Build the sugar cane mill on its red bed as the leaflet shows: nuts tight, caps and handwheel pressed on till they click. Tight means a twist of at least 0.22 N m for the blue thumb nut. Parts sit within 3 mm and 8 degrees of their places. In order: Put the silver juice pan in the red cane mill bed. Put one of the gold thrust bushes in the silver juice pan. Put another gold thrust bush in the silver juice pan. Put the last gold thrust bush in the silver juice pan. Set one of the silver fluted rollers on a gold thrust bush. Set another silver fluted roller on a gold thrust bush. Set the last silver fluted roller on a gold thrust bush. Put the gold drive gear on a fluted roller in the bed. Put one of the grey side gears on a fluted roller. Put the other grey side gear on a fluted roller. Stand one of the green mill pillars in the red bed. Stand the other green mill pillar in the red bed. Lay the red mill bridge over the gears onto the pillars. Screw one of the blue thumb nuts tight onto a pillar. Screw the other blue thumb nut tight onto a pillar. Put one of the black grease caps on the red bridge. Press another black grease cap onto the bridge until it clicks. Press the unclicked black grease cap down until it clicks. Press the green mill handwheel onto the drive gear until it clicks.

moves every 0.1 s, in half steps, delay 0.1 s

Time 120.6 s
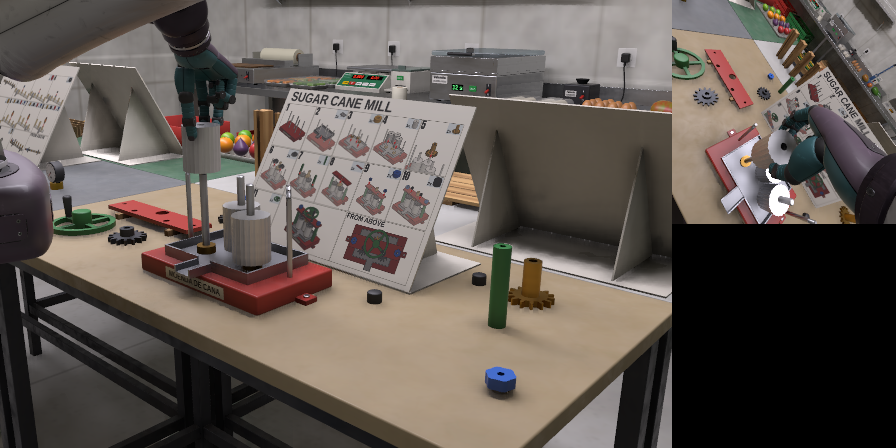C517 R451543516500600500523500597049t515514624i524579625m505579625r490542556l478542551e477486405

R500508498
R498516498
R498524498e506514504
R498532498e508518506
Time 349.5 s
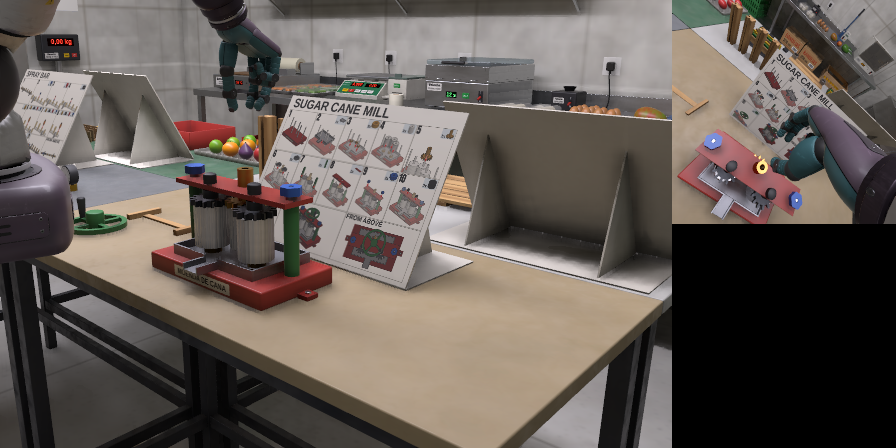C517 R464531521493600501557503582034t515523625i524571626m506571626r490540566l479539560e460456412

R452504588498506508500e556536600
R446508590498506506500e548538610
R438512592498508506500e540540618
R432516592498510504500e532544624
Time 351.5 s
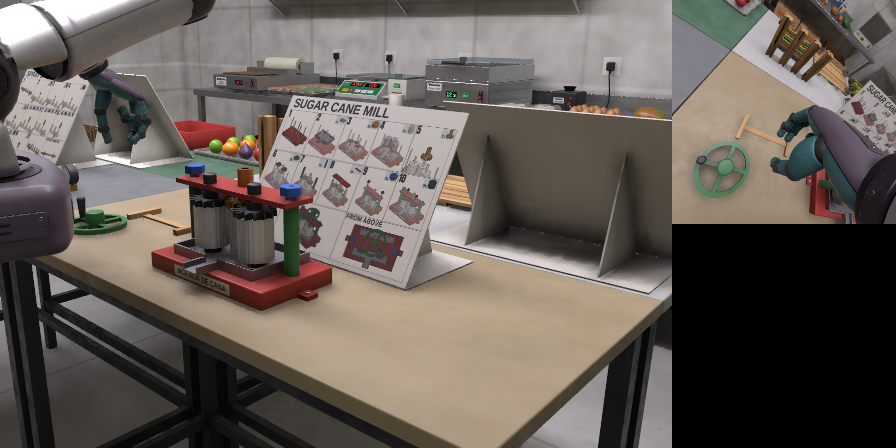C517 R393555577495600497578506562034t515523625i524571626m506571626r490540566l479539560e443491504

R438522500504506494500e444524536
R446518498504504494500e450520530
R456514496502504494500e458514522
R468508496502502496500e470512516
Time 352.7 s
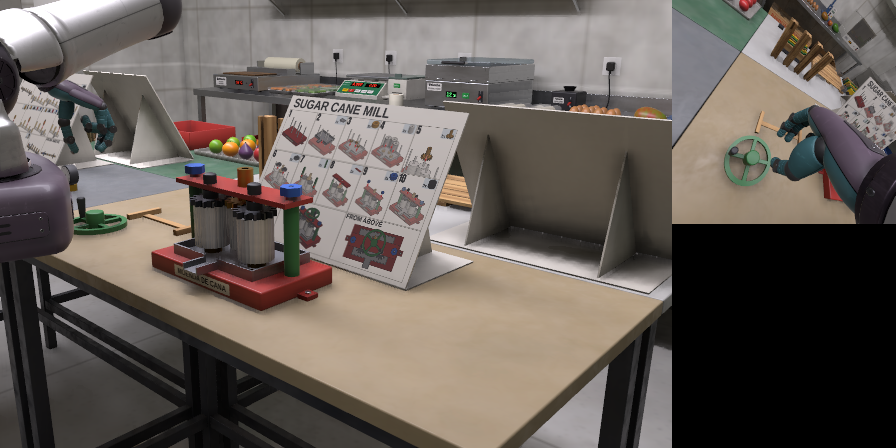C517 R379558577500600500581500559034t515523625i524571626m506571626r490540566l479539560e432493510

R500520496500500498500t500491500i500509500m500509500
R498548496e494528510
R498574496t500495500e496542512
R500588498e496552514
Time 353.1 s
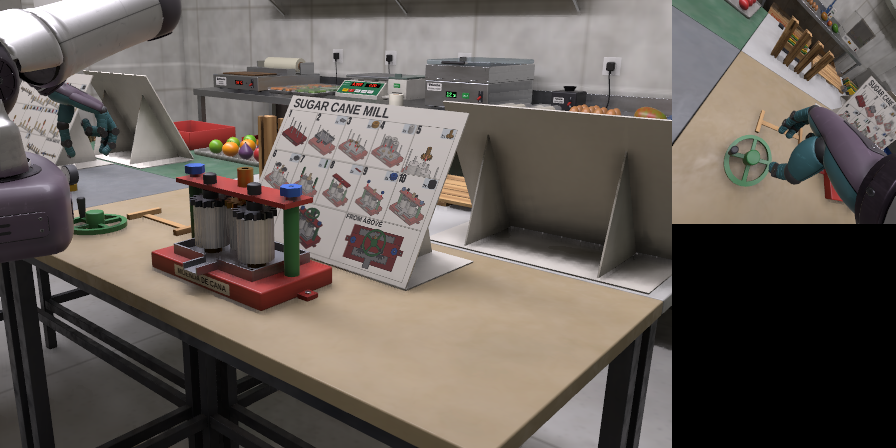C517 R379564577500600500581500559051t515514625i524580626m506580626r490540566l479539560e432496511

R500584498
R500572496
R500550496
R500532496
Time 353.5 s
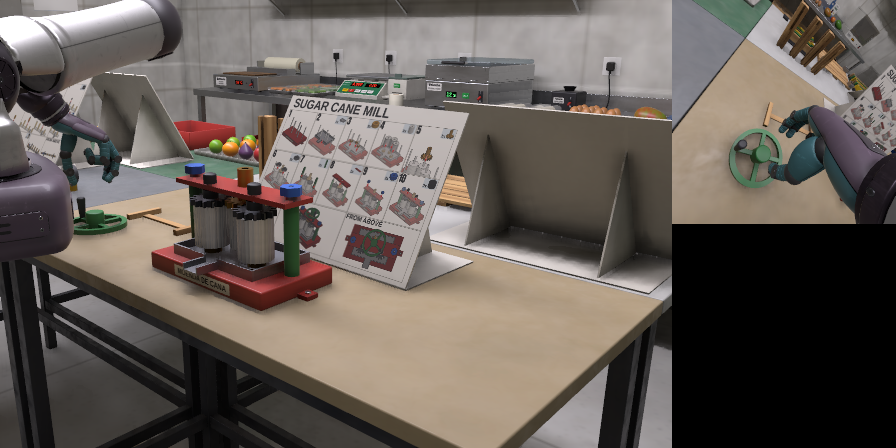C517 R379577577501600500581500559052t515513625i524580626m506580626r490540566l479539560e431503513

R500516498
hold
hold
hold
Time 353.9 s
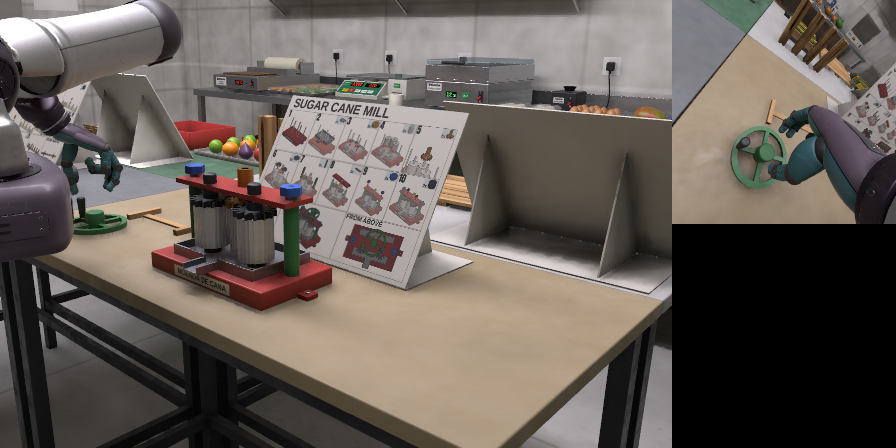C517 R379579577501600500581500559052t515513625i524580626m506580626r490540566l479539560e431504513

R500516498
R500536498e498528504
R500554498
R498558498502500502500
R498552496
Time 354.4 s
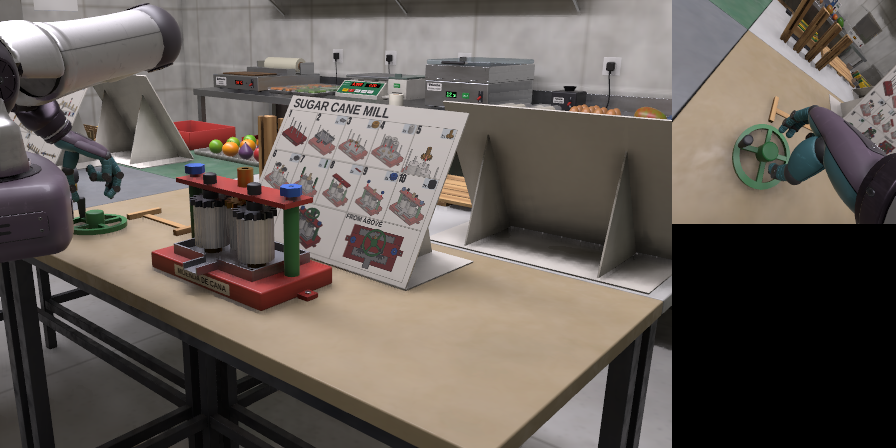C517 R379585577500600500581500559052t515513625i524580626m506580626r490540566l479539560e430509514

R498542496t500507500i500494500m500493500
R500526496t500513500i500488500m500487500
R500512498t500513500i500488500m500487500
Rt500512500i500487500m500487499
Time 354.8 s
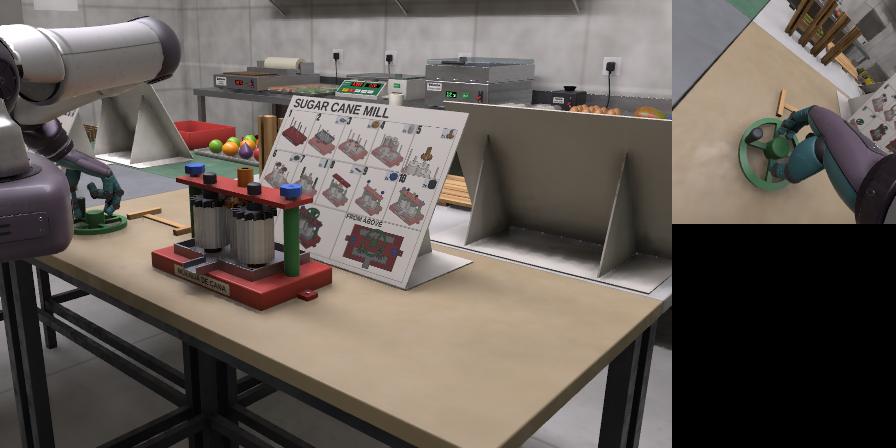C517 R379592577500600500581500559035t515522625i524572626m506571626r490540566l479539560e430511514

Rt500504500i500499500m500498499
R498500496t501510497i499496498m500494497r500500499l500500499
Rt502521493i498491497m500490495r500500497l500500497
Rt503528490i498486496m500485494l501500497
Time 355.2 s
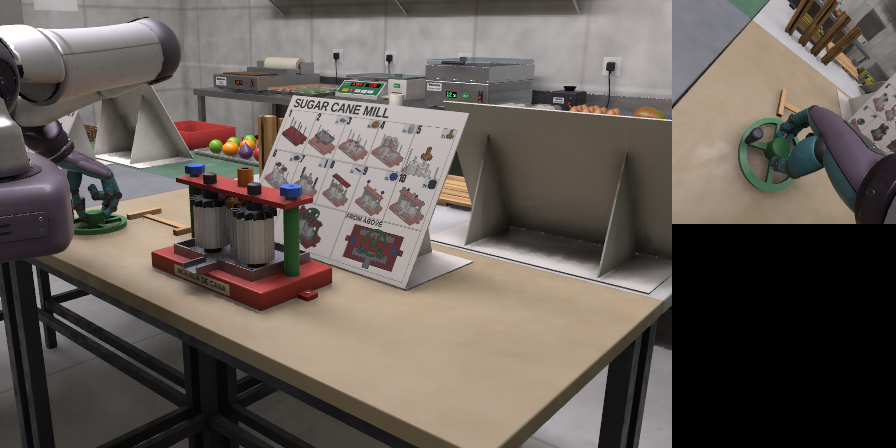C517 R379593577500600500581500559029t515525625i524569625m506569626r490540565l479539559e430511514

Ri498486496r500500497
R500492498t502528490i498485495m500484494r500500497l501501497
R500480498i498485496
R500458498r500500497l500500498e502482498
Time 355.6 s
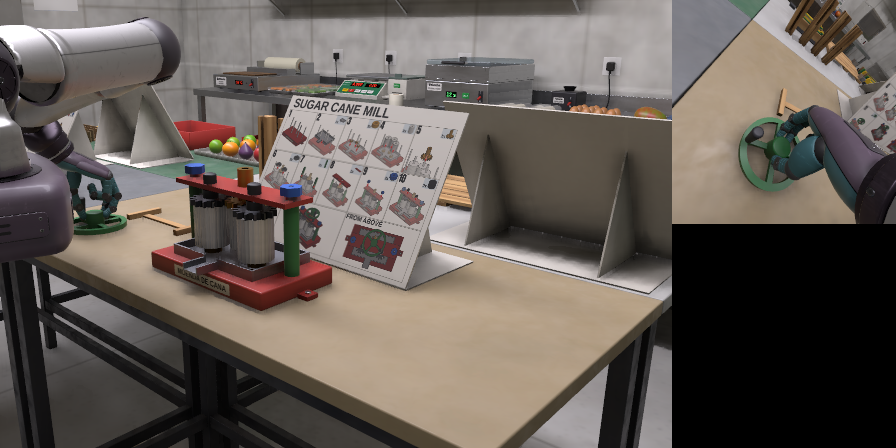C517 R379593577500600500581500559027t515526624i524568625m507568625r490540561l479539555e430511514

R500430498r500500497l500500498e504468496
R502404496e510458492
R508382492e516442486
R520376482500496500500t503528490r500501498l500501498e532434476
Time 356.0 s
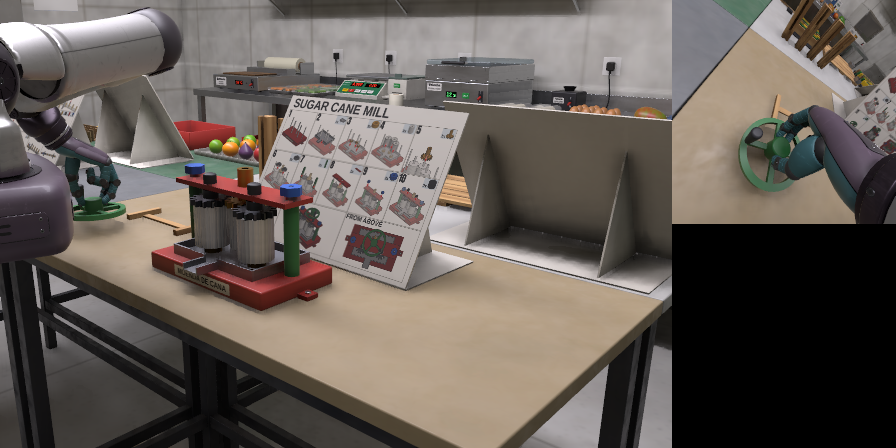C517 R379581577500600500581500559027t515526624i524568625m507568625r490540559l479540553e432504513

R534380472500488500500e548428464
R544396462500470500500e572432448
R554414456500448500500r499501499l500501499e596442430
R564434450500432500500e616456410
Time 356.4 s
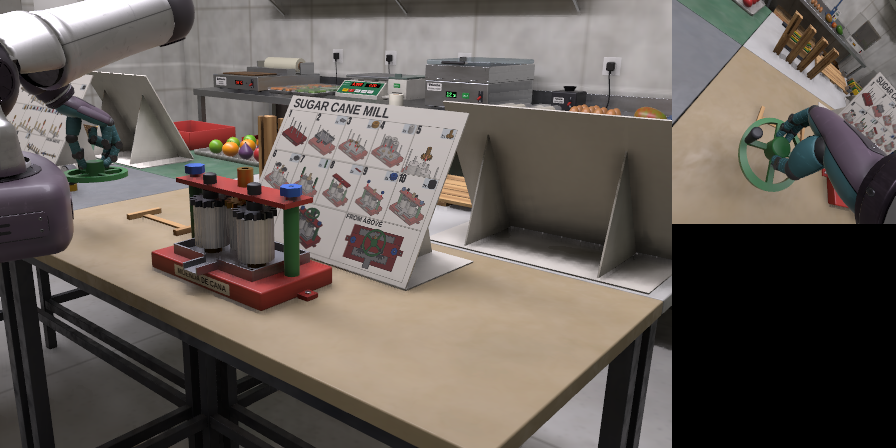C517 R385562573500600501575500566027t515526624i524568625m507568625r490541557l479541551e443492505

R574448442500422498500e628468390
R580458436500420498500r500502500e630482374
R586464432500418500500e628498358
R588466430500420500500e620510346
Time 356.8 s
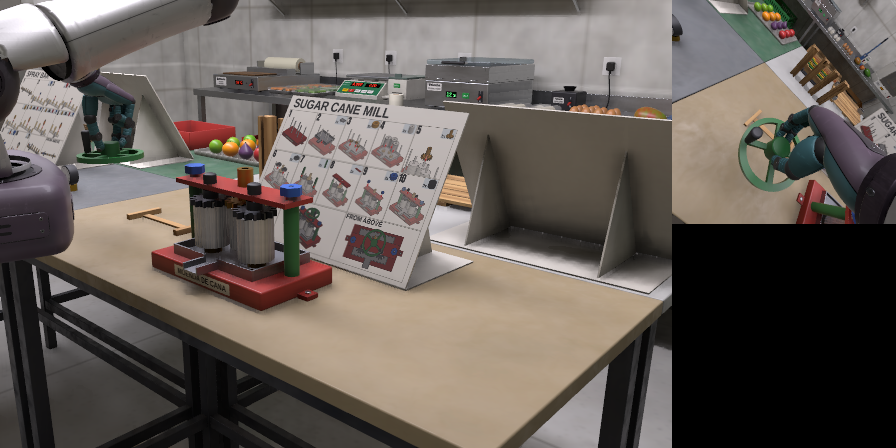C517 R397554564500600500539500592027t515526624i524568625m507568625r490542556l478541551e465488485

R592468428500420502500e606526340
R592468428500420502500e590538340
R592470430500418502500e576558348
R592470430500418502500e560576364
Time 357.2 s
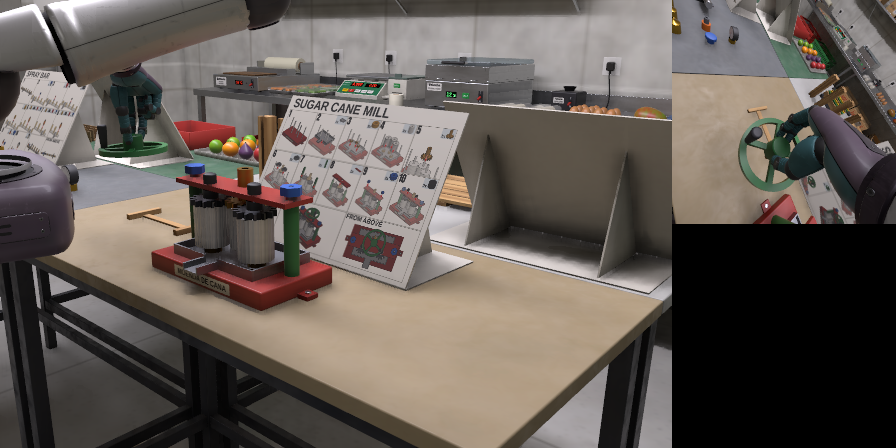C517 R413549552500600500493500600027t515526624i524568625m507568625r490543556l478541551e481493458

R592468430500418502500e544588386
R592468430500418502500e532590404
R592468430500418502500e520590430
R592470430500418502500e512580450
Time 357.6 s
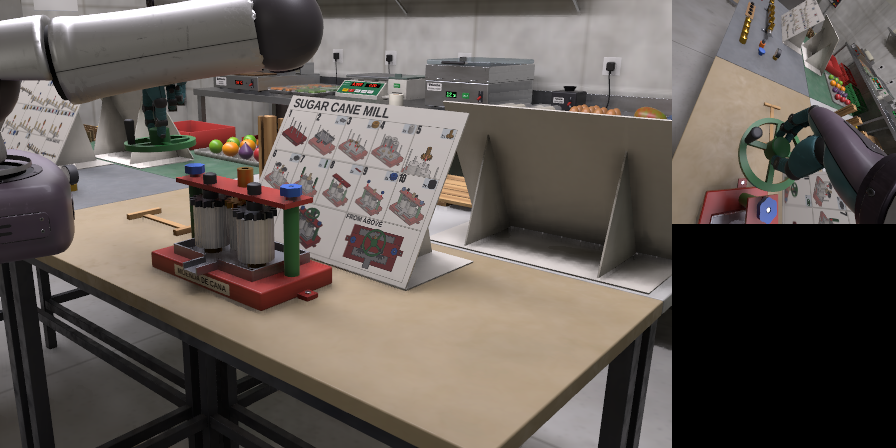C517 R428544540500600500448500585027t515526624i524568625m507568625r490543556l478541551e487507440

R590470430498418502500
R592470428498418502500e504542486
R592472426498418500500e502526496
R592476426498418500500e500518504
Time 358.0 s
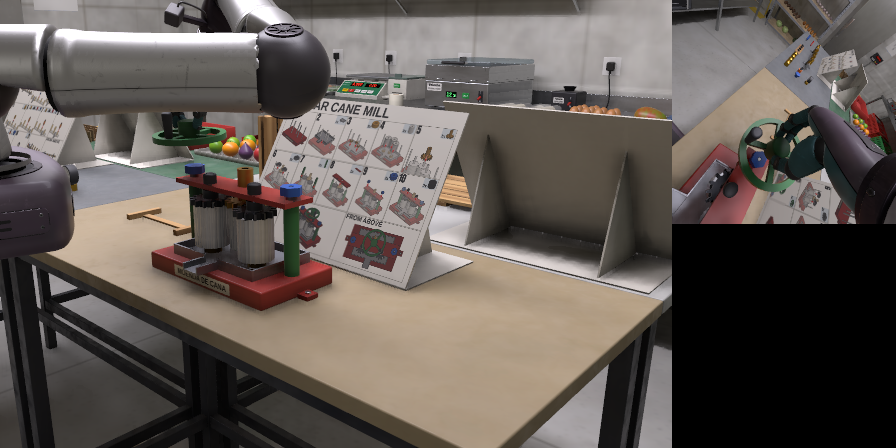C517 R444539528500600501415500552027t515526624i524568625m507568625r490543556l478541551e488516435

R590482430498418500500
R580492438496420500500
R566506448496424500500
R550522460496440500500
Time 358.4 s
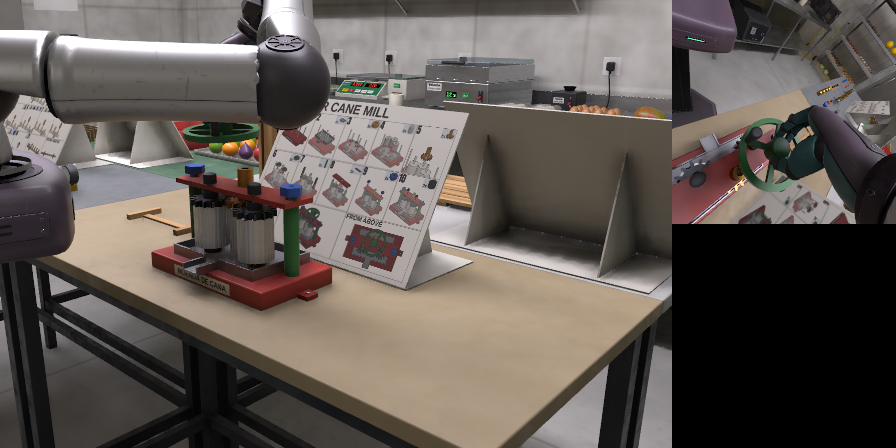C517 R459537517500600502400500508027t515526624i524568625m507568625r490543556l478541551e488517436

R538542468496462500500
R528552476
R516548484t503528490m499485495r500500499
R506534492
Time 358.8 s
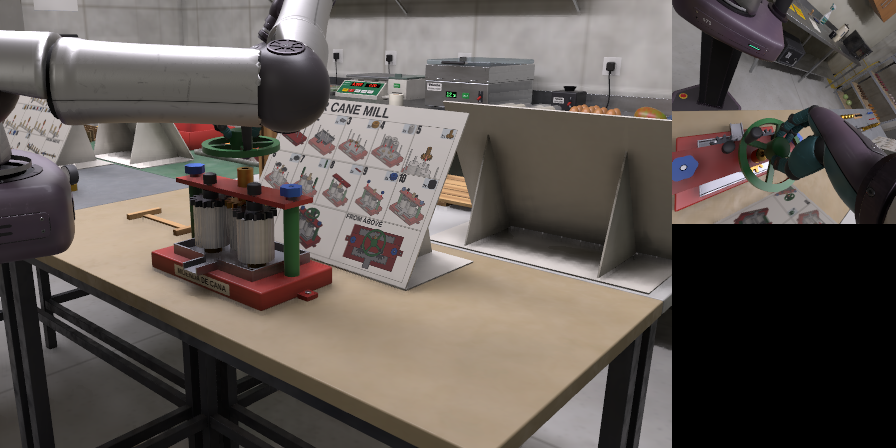C517 R466543512500600500401500487027t515526624i524568625m507568625r490543556l478541551e488520436

hold
R498506498
hold
hold
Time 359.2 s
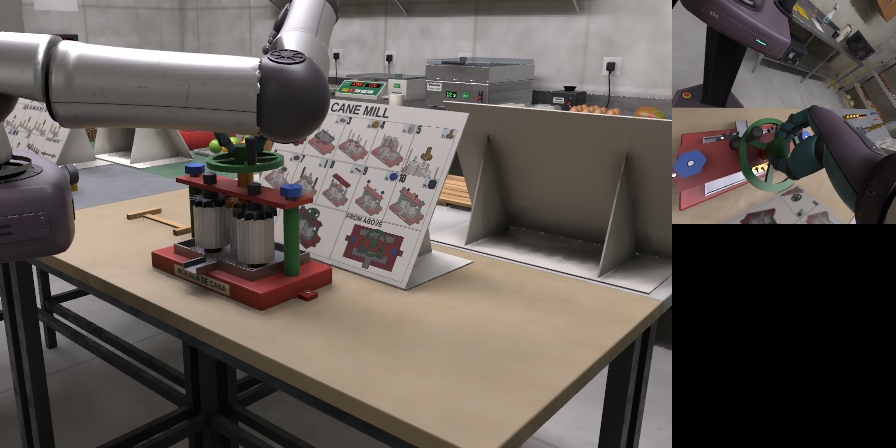C517 R466547512500600500401500486027t516526624i524568626m506568626r490543556l478541551e488521436

hold
R498498498496496500500
R498498500494492502500e500480514
R498502500494492502500
R498508500e502472502
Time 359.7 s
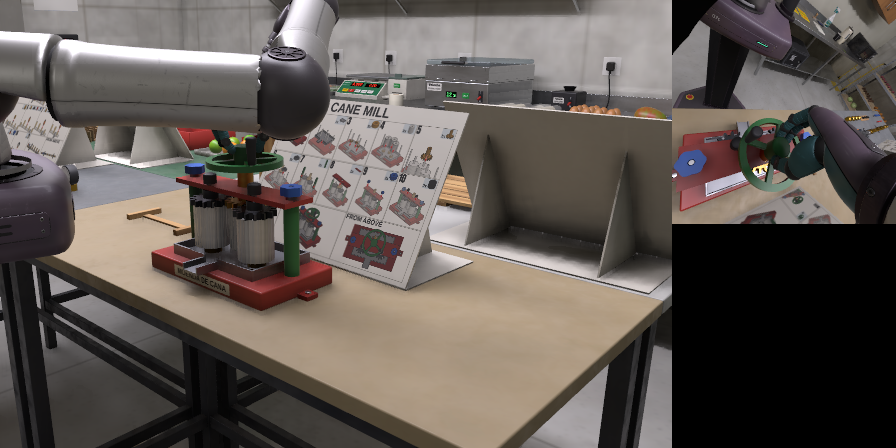C517 R466547512499600497401499483027t516526624i524568626m506568626r490543556l478541551e488519437

R498512498e500478496
R498510498e502482494
R498506498e500490496
Re500496498
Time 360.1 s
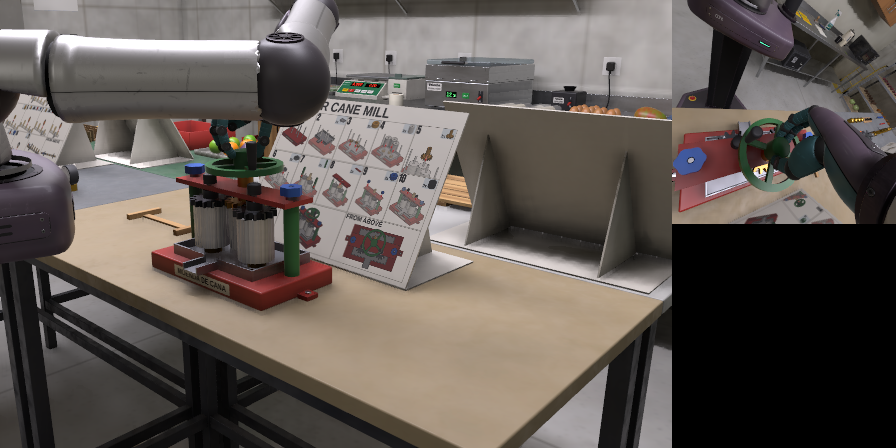C517 R466549512499600497402498483027t516526624i524568626m506568626r490543556l478541551e488516436

hold
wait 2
R498504498
R498510498
R498514498
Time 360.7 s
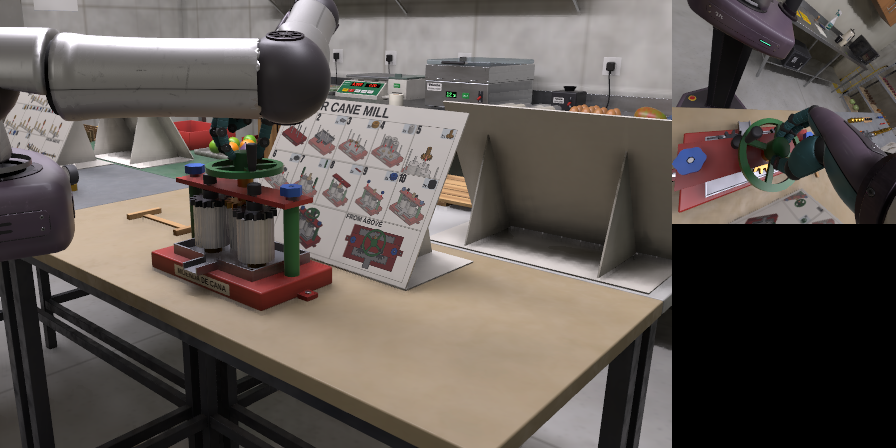C517 R466550512499600497402498483027t516526624i524568626m506568626r490543556l478541551e488516436

R500514498
R500514498
hold
hold
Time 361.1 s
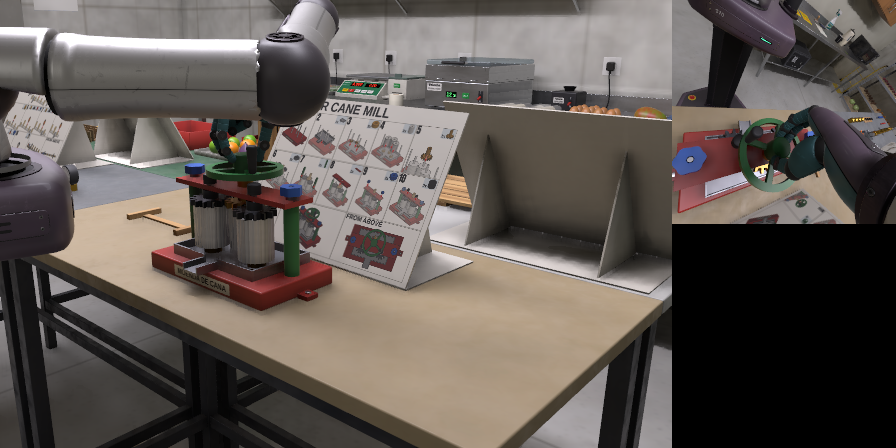C517 R466551512499600497402498483027t516525624i524567625m506567625r490543556l478541551e488516436

R498500498
R498490498
R498488498e498444492
hold
hold
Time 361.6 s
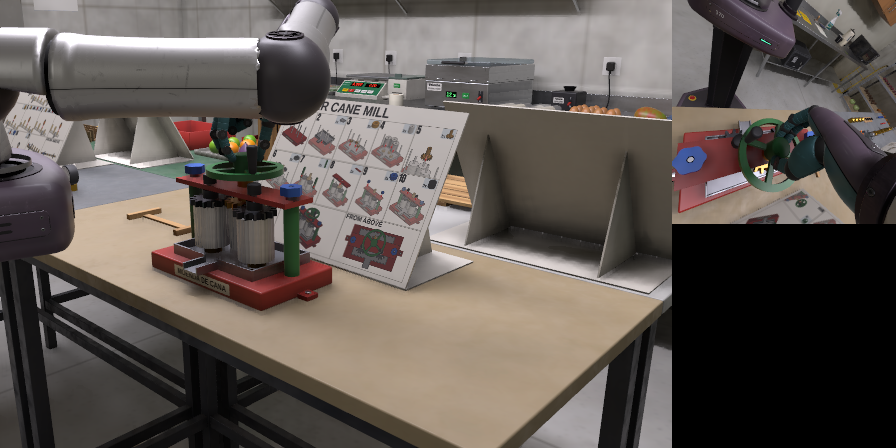C517 R466550512499600497402498483027t516525624i524567626m506568626r490543556l478541551e488510435

hold
hold
hold
R498500498t501515496i499493498m499493498e500494502
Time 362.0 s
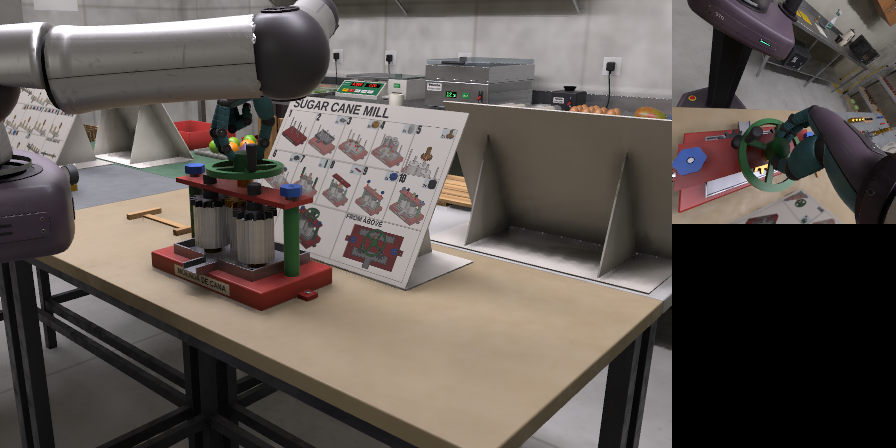C517 R466550512499600497402498483027t516525624i524567626m506568626r490543556l478541551e488509435

R498502498t499500500i500499500m500499500e498484498
Rt500498500i500502500m500502500e498484498
Rt500496500i500504500m501504500
R500498498t500491499i500511499m500511499r500499502l500499501
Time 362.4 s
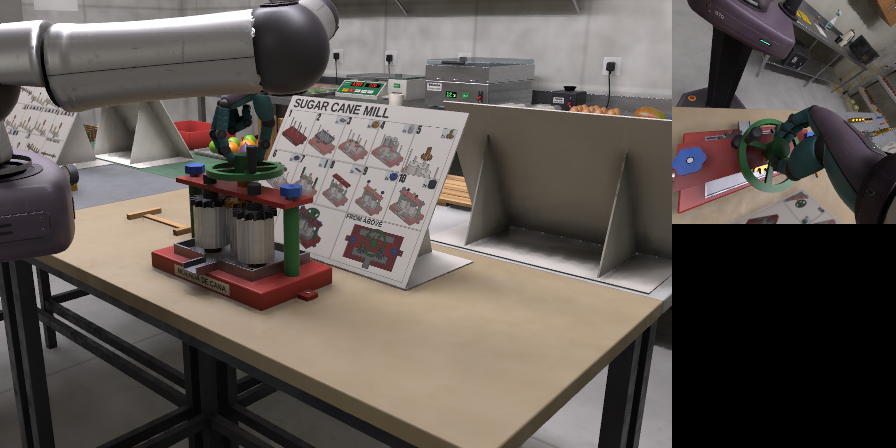C517 R466550512499600497401498483031t516523625i524569626m506569626r490543556l478541551e487507435

Rt500491499r500497503l500498505
Rt500494500i499506500m500506499r500498506l500499504
Rt500499501r500499504
R498492498l501499504
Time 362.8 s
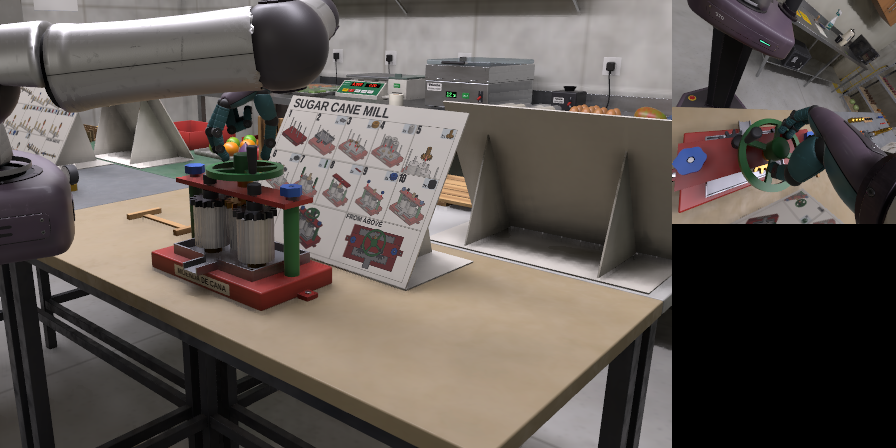C517 R466550512499600497402498483050t515514624i524579625m506579625r490540560l478540555e487507435

R498476496t500501500r500500502l501499504e496466500
R494450492r500500502l501499504e490432494
R490424486r500500502e482404488
R476406472r500500502e480412474
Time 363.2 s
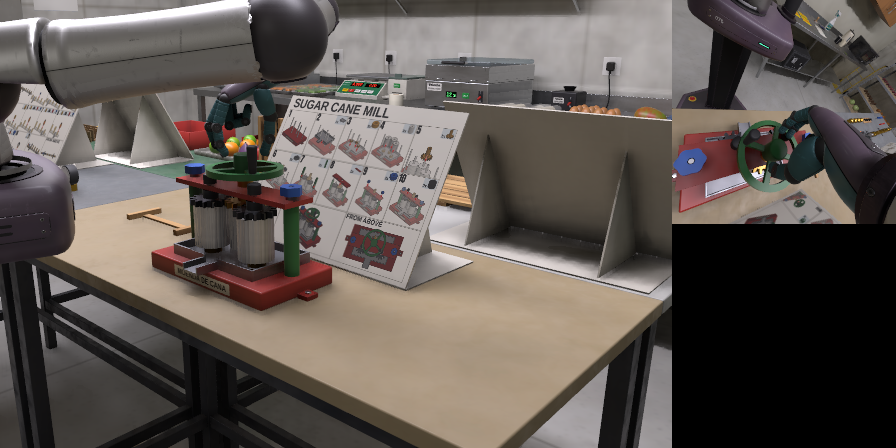C517 R466545511499600497402498483048t515515624i523579625m506579625r490540563l479539559e486498434

R462402452r500500502e480428456
R444414430r500500502e482448436
R432438414e482462420
R426460410e480472416
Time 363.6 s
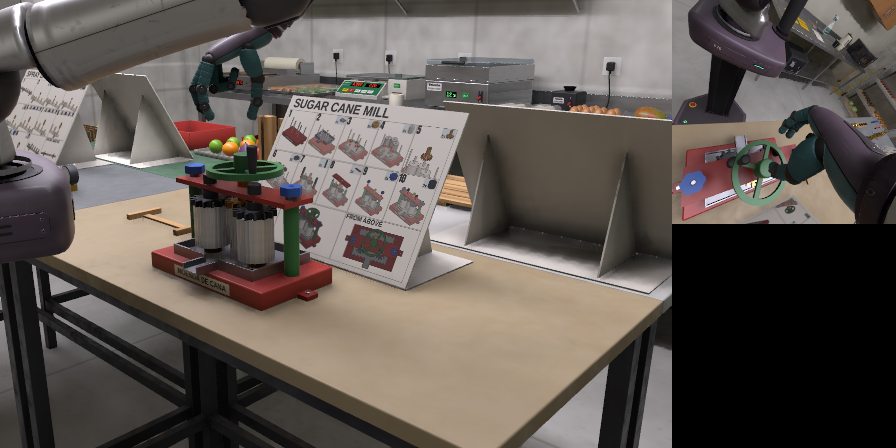C517 R459530503499600497402499483049t515515624i523579625m506579625r490540566l479539560e483487424

R430476414e480482420
R442484428
R456490444
R470494464
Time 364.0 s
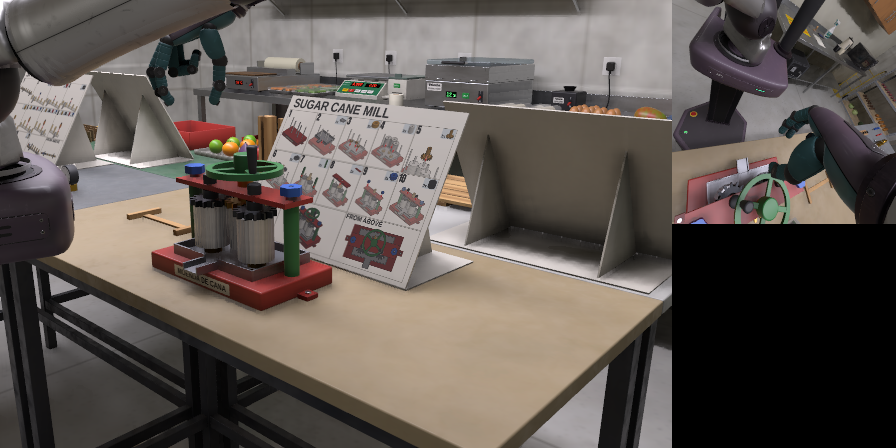C517 R448526490500600497402499483049t515515624i523579625m506579625r490540566l479539560e479484412

hold
hold
hold
hold
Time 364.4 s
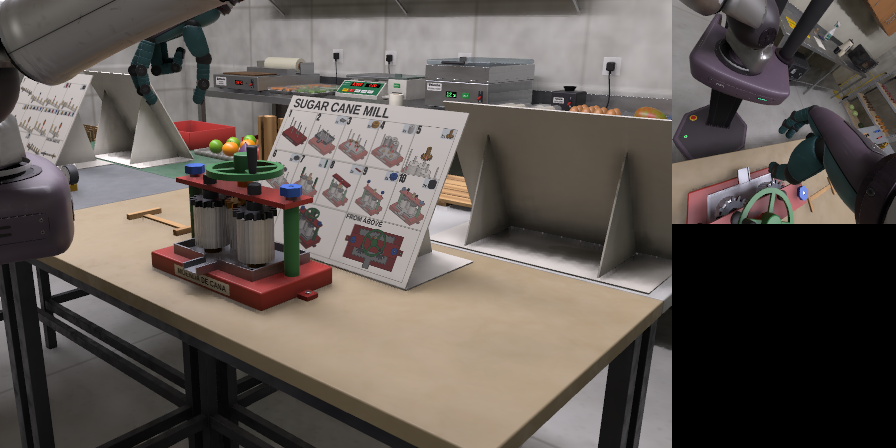C517 R446525487499600497402499483049t515515624i523579625m506579625r490540566l479539560e479484410

hold
hold
hold
hold
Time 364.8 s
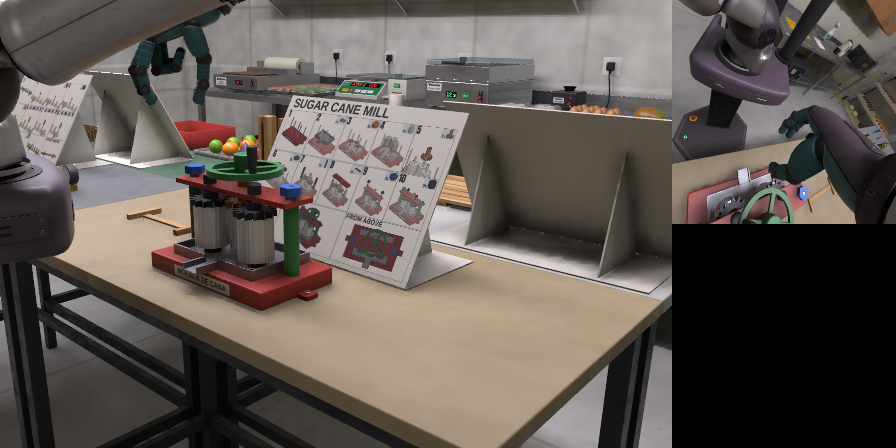C517 R446525487499600497402498483049t515515624i523579625m506579625r490540566l479539560e479484410

hold
hold
hold
hold
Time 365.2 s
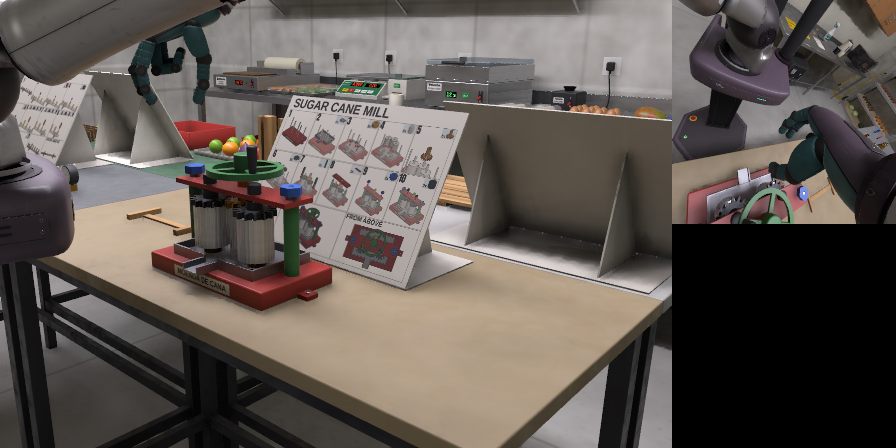C517 R446525487499600497402498483049t515515624i523579625m506579625r490540566l479539560e479484410

done
